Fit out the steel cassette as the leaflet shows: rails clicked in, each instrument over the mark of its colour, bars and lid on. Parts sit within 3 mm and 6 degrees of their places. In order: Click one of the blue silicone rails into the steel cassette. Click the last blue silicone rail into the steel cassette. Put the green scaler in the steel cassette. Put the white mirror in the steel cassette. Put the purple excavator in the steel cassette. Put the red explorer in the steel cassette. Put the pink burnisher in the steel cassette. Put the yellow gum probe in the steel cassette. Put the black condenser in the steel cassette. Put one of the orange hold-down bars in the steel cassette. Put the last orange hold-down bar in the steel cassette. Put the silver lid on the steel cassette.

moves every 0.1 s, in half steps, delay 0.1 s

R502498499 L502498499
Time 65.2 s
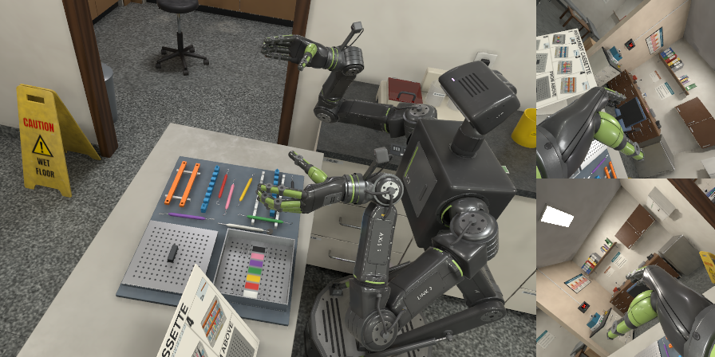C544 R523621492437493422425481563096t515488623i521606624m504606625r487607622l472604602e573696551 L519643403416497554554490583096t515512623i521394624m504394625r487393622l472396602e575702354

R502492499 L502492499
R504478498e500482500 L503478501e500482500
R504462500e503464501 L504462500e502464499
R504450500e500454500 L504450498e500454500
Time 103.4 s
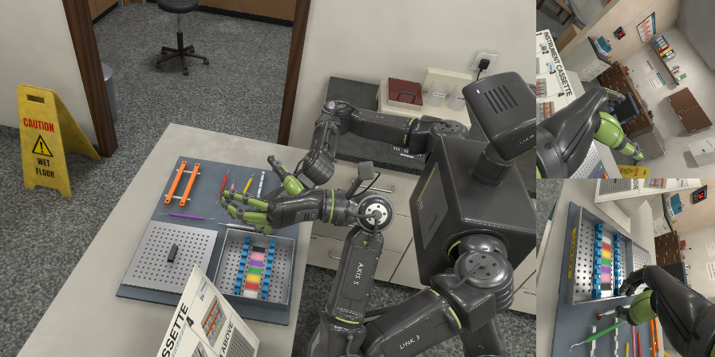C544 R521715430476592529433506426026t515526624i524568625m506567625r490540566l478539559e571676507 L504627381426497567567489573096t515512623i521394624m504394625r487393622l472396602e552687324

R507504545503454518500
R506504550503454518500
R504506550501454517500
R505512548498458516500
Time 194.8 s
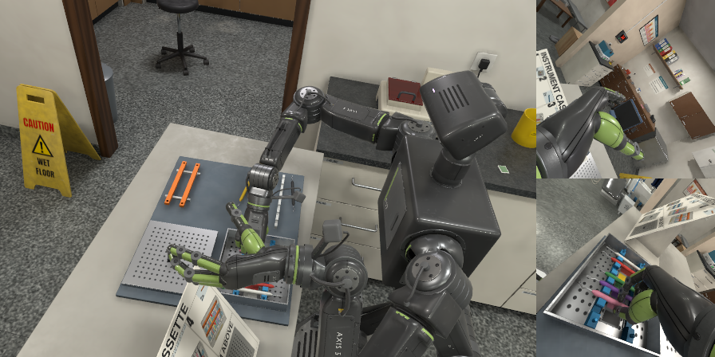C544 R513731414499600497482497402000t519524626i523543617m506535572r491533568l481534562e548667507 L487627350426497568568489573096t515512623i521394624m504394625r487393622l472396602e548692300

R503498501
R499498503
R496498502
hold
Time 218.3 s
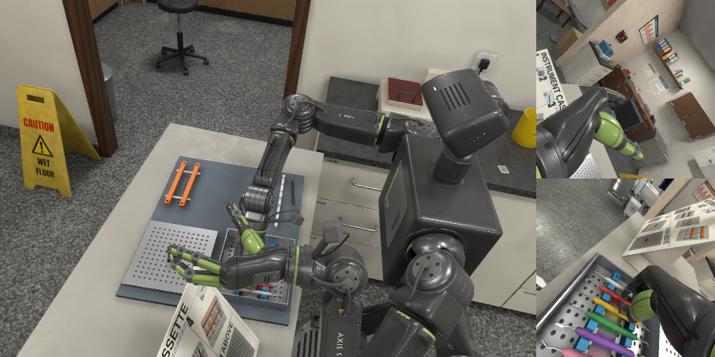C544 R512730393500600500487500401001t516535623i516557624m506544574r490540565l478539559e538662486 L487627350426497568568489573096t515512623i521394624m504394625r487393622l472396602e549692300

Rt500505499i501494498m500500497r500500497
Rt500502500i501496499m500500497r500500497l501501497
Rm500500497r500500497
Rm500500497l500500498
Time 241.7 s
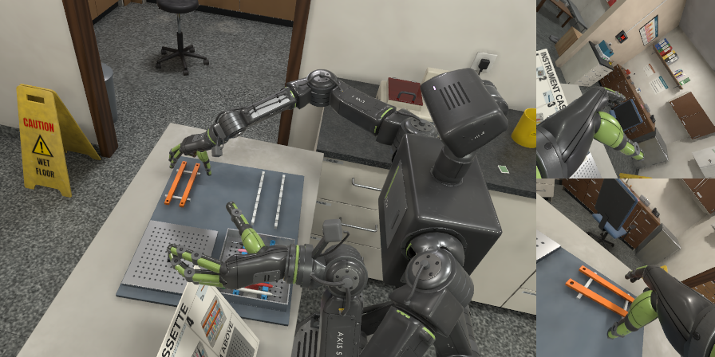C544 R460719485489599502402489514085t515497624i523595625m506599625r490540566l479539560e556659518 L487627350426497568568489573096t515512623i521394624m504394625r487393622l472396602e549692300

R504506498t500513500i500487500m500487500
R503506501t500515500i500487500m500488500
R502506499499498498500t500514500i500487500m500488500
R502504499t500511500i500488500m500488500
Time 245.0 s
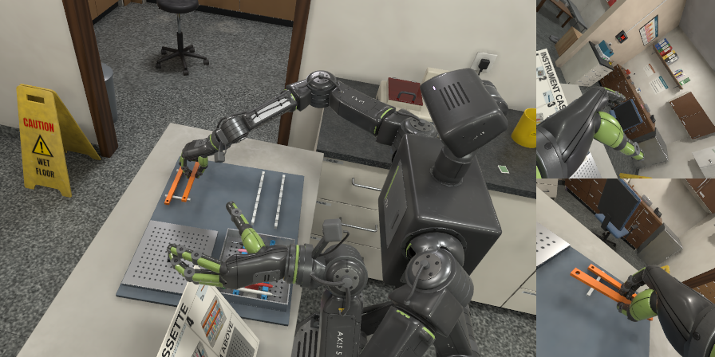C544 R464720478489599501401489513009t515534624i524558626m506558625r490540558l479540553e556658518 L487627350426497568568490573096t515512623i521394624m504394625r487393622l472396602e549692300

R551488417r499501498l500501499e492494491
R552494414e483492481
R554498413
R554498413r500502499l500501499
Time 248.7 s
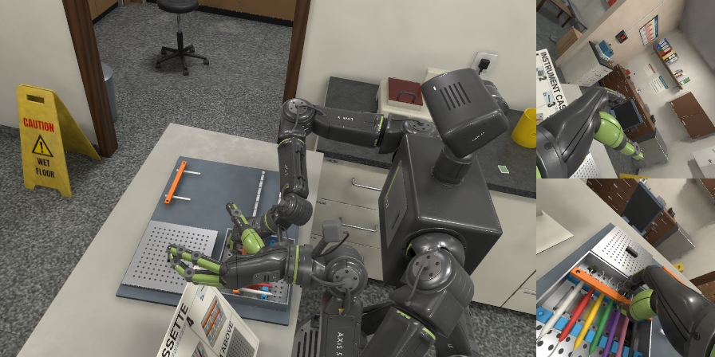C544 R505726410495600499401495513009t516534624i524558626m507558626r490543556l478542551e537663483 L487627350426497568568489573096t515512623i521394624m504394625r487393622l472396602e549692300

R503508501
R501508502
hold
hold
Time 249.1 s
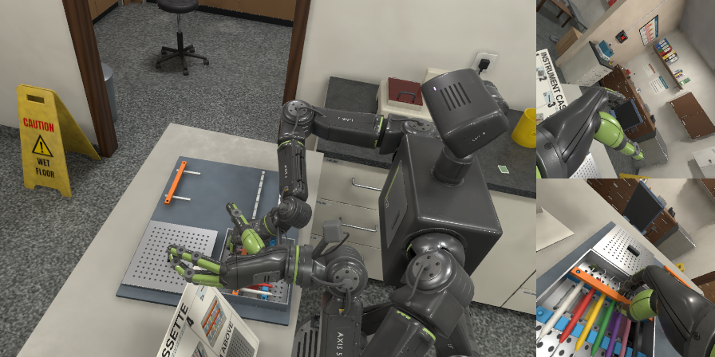C544 R505728410495600499401495513009t516534624i524558626m507558625r490543556l478542551e537664483 L487627350426497568568489573096t515512623i521394624m504394625r487393622l472396602e549692300

hold
hold
hold
Rt502513496i499493498m499494498
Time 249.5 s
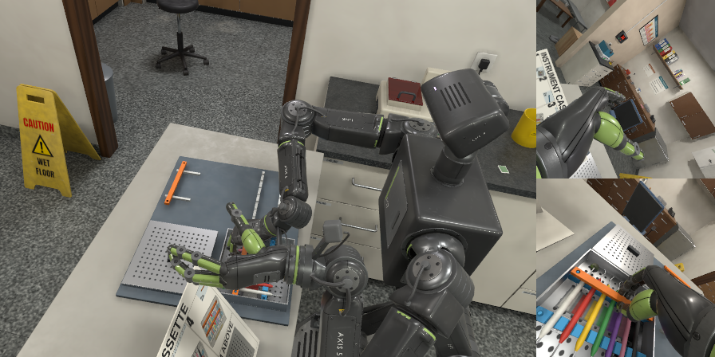C544 R505728410495600499401495513009t516534624i524558626m507558625r490543556l478542551e537664483 L487627350426497568568489573096t515512623i521394624m504394625r487393622l472396602e549692300

Rt501504499i500498499m500498499
R503498503t500499500i500501500m500501500
Rt500497500i500503500m500503500
Rt500496500i500505500m500505500
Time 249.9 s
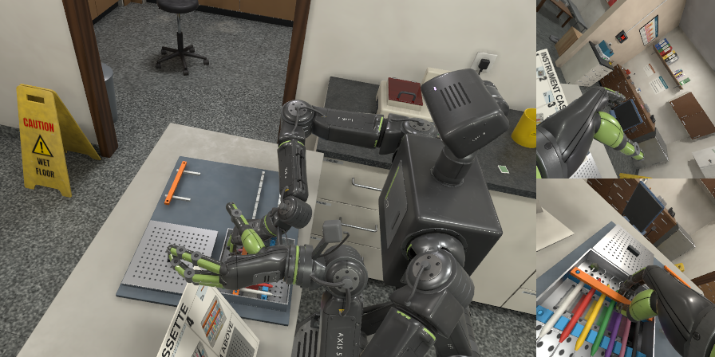C544 R505728410495600499401495513013t516532625i524560626m507560625r490543556l478542551e537664483 L487627350426497568568489573096t515512623i521394624m504394625r487393622l472396602e549692300

Rt500493500i499508500m500508500r500498504l500498504
Rt499496500i499505500r500499504l500499503
Rm499503500r500498507l501498506
R503496501t500501500
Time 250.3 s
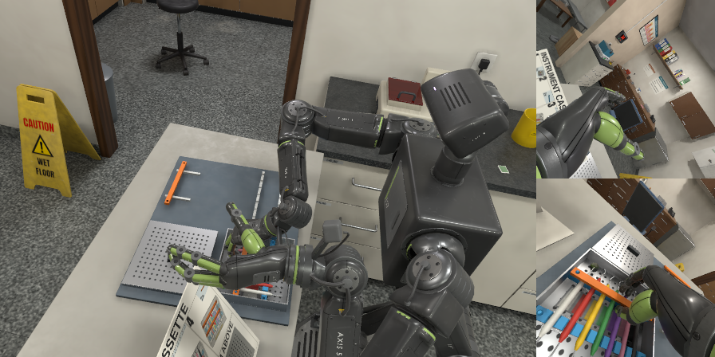C544 R505728410495600499401495513025t515527625i523566626m507567625r490541561l478540555e537664483 L487627350426497568568489573096t515512623i521394624m504394625r487393622l472396602e549692300

R503494501r500499505l500500503
R503490501m500499500r500500502l500500502
R503478501r500500502
R501466502
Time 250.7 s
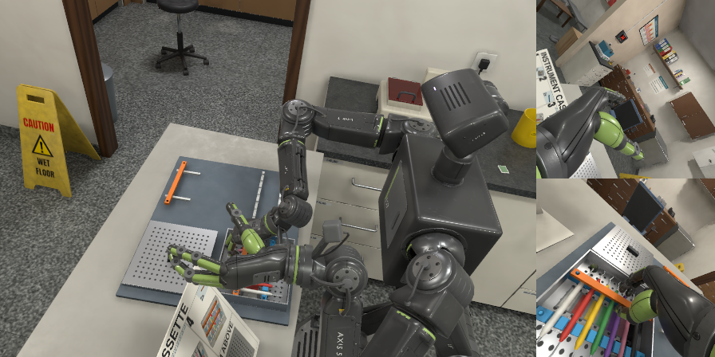C544 R505726410495600499401495513024t515527625i523566626m506566625r490540565l478539559e537663483 L487627350426497568568489573096t515512623i521394624m504394625r487393622l472396602e549692300

R496456511
R486452523l500500501
R469462548e513472540
R453478568
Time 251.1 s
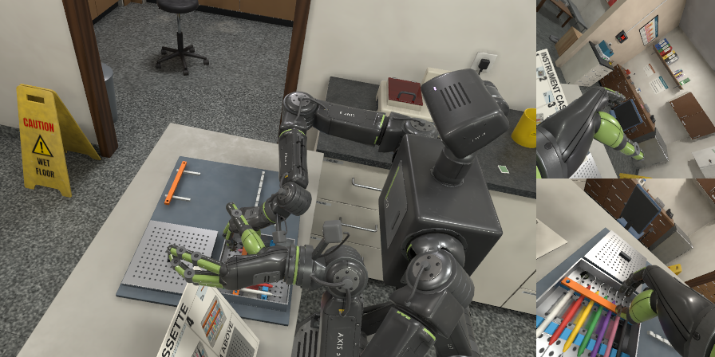C544 R502717413495600499401495513024t515527625i523566626m506566625r490540566l478539559e538659486 L487627350426497568568489573096t515512623i521394624m504394625r487393622l472396602e549692300

R445488580501500502500
R444494583
R446496582500500504500
R446498582e527496547
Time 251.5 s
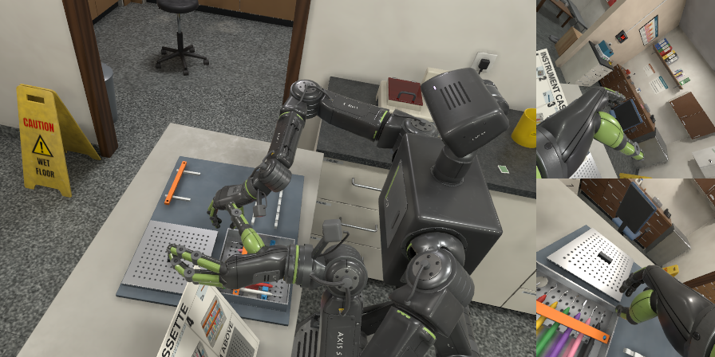C544 R490715430494600499401494513024t515528625i523566626m506566625r490540566l478539560e543657498 L487627350426497568568489573096t515512623i521394624m504394625r487393622l472396602e549692300

R445498580501500502500
R444496581502500504500
R444496581
R446500582501502502500
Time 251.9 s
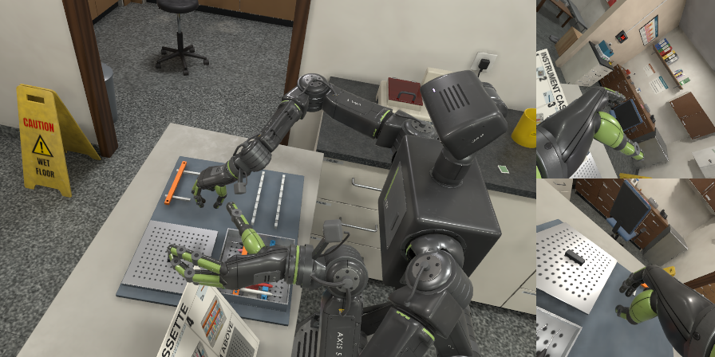C544 R475715450492600500401492513024t515527625i523566626m506566625r490540566l478539560e549657509 L487627350426497568568489573096t515512623i521394624m504394625r487393622l472396602e549692300

R444498583502502504500e512504517
R445498580e510502513
R446498582e505500507
R447502580499500503500
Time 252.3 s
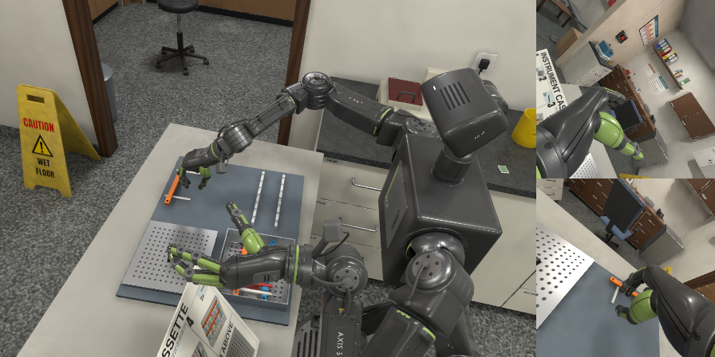C544 R462716468491600501401491513024t515528625i523566626m506566625r490540566l478539560e551658512 L487627350426497568568489573096t515512623i521394624m504394625r487393622l472396602e549692300

R449500574500500504500
R457502567
R465506555
R471508543
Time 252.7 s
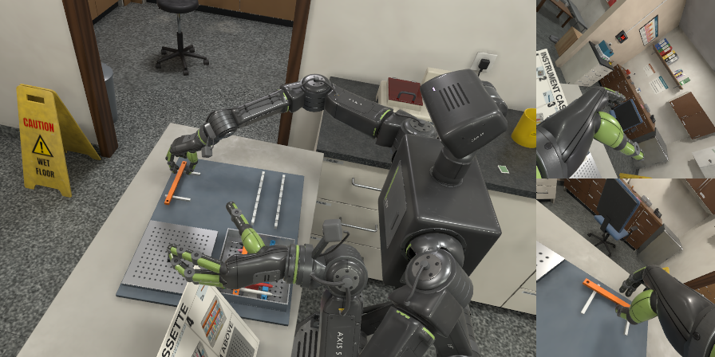C544 R452717482490599501401490513024t515528625i523566626m506566625r490540566l478539560e551660512 L487627350426497568568489573096t515512623i521394624m504394625r487393622l472396602e549692300

R480510530
R491512519501502502500
R495506509
R499500503501500502500
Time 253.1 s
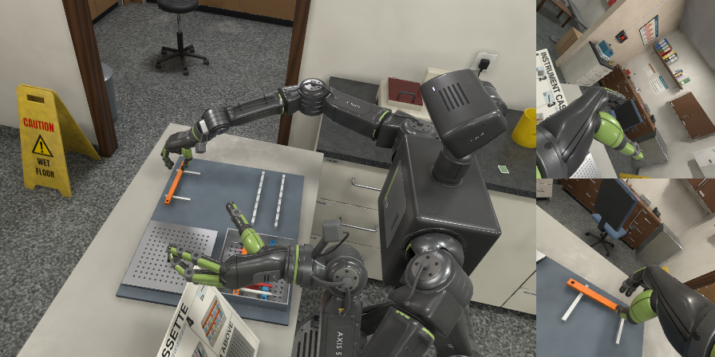C544 R448719487489599501402489514024t515528625i523566626m506566625r490540566l478539560e550662510 L487627350426497568568489573096t515512623i521394624m504394625r487393622l472396602e549692300

R503498501
hold
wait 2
R504498498
hold
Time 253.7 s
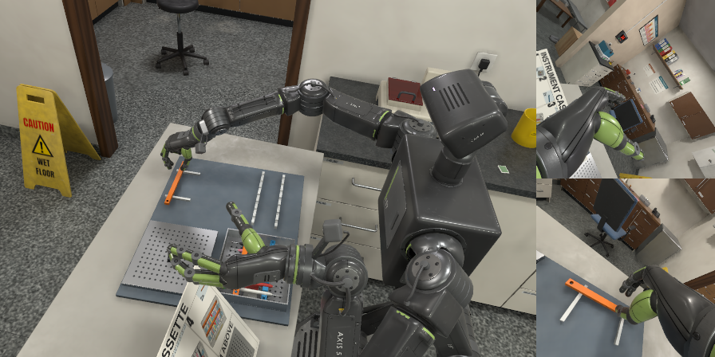C544 R448719487489599501402489514024t515528625i523566626m506566625r490540566l478539560e550662510 L487627350426497568568489573096t515512623i521394624m504394625r487393622l472396602e549692300

hold
hold
R503514501
R502530499
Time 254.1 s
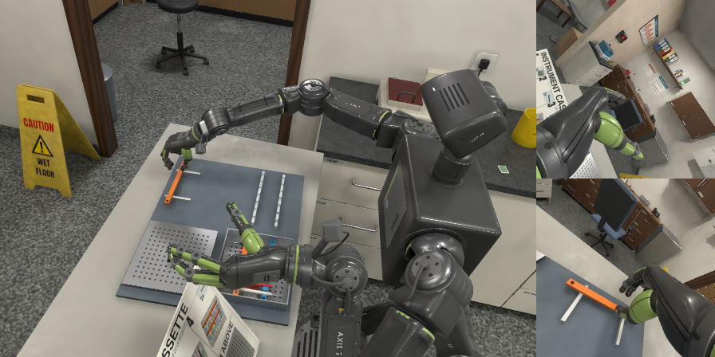C544 R449720487489599501402489514024t515528625i523566626m506566625r490540566l478539560e550663510 L487627350426497568568489573096t515512623i521394624m504394625r487393622l472396602e549692300

R502542499e493516490
R502544499
R503538497
R504526498
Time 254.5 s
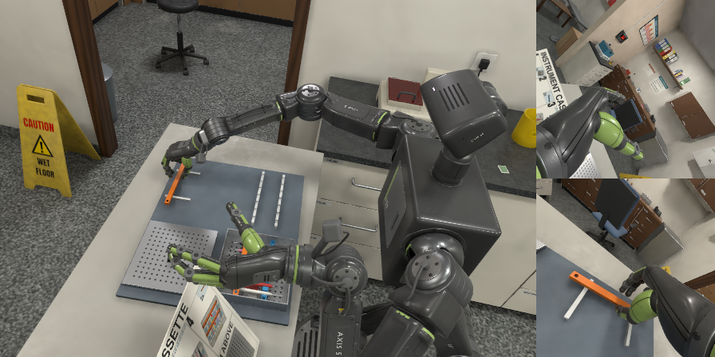C544 R449730486489599501402489514024t515528625i523566626m506566625r490540566l478539560e549667508 L487627350426497568568489573096t515512623i521394624m504394625r487393622l472396602e549692300

R503510501
hold
hold
Rt500506500i500494500m500495500
hold
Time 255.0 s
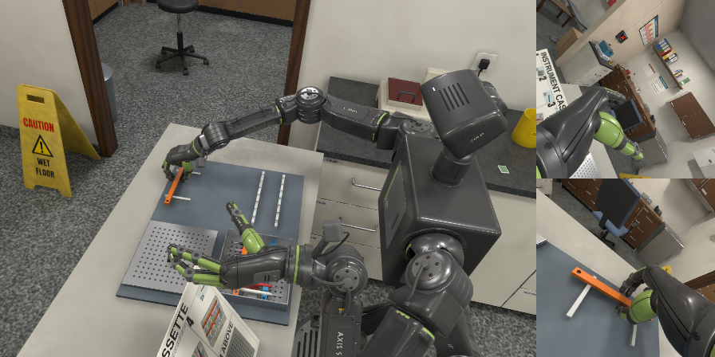C544 R448731486489599501402489514021t515529625i523565626m506565625r490540566l478539560e549668508 L487627350426497568568489573096t515512623i521394624m504394625r487393622l472396602e549692300

Rt500506500i500493500m500495500
Rt500506500i500493500m500495500
Rt500503500i500497500m500495500
Rt500503499i500497499m500499499
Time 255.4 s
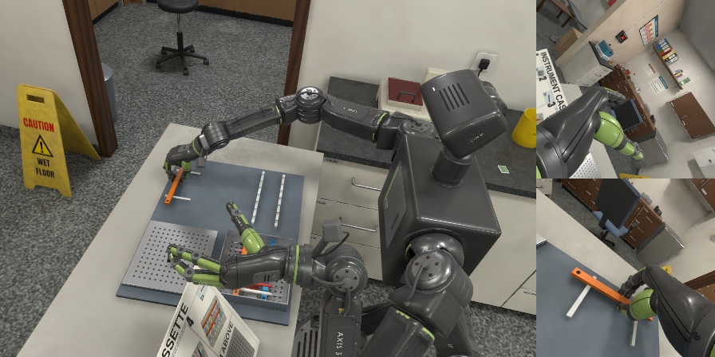C544 R448731486489599501402489514011t515533625i524559627m506560626r490540566l478539560e549668508 L487627350426497568568489573096t515512623i521394624m504394625r487393622l472396602e549692300

Rt500509497i499494498m500497498r500500499l501500499
Rt501515495i499492497m500495497r500500497l501500497
Rt501518494i498490497m499493497
Rt502517494r500500497l501500497
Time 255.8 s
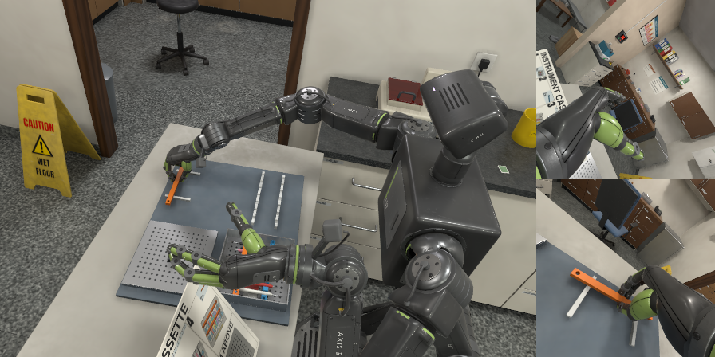C544 R448731486489599501402489514009t515534625i524558626m507560625r490540564l479539558e549668508 L487627350426497568568489573096t515512623i521394624m504394625r487393622l472396602e549692300

Rr500500497l501500497
R503496501i498491496r500500497
R503492501r500500497l500500498
R503482501
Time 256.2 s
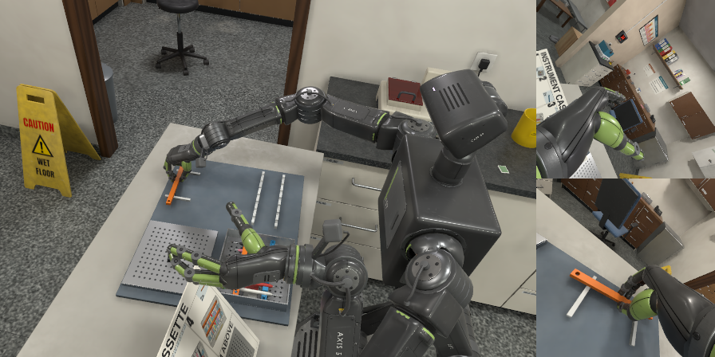C544 R449731486489599501402489514009t515535624i524558626m506560625r490540560l479539554e549668508 L487627350426497568568489573096t515512623i521394624m504394625r487393622l472396602e549692300

R502470499r500501497l500501498
R507454495
R516446487
R535452465r499501499l500501499
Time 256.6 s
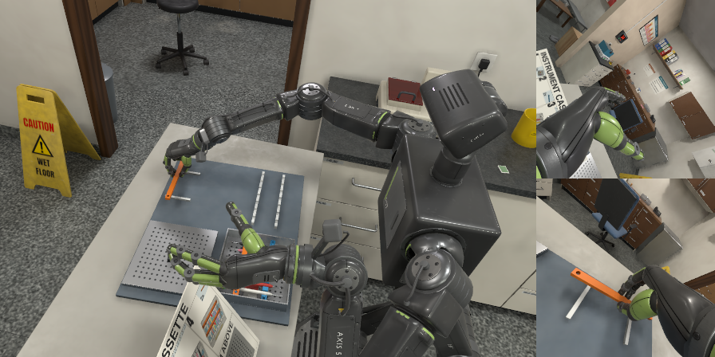C544 R450723485489599501402489514009t515535624i524559626m506560625r490541558l479540552e550664510 L487627350426497568568489573096t515512623i521394624m504394625r487393622l472396602e549692300

R554464444e512472519
R565480433e511478515
R569490429r500501499l500501499e509488511
R573498427e505498507
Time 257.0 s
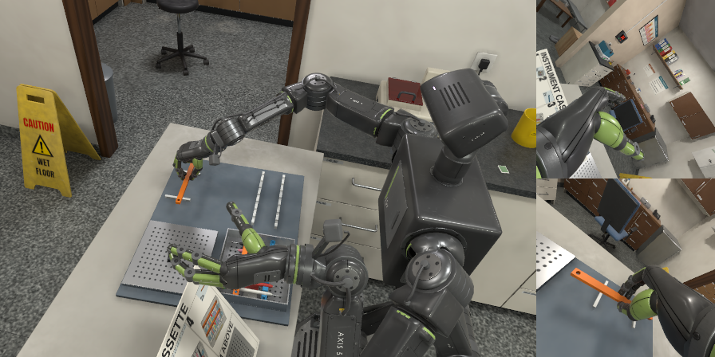C544 R463718471488599501402488514009t515535624i524559626m506560625r490541557l478541551e553659514 L487627350426497568568489573096t515512623i521394624m504394625r487393622l472396602e549692300

R571498428e500498500
R571500428e492500491
R570498426e487500484
R568498427e486498482
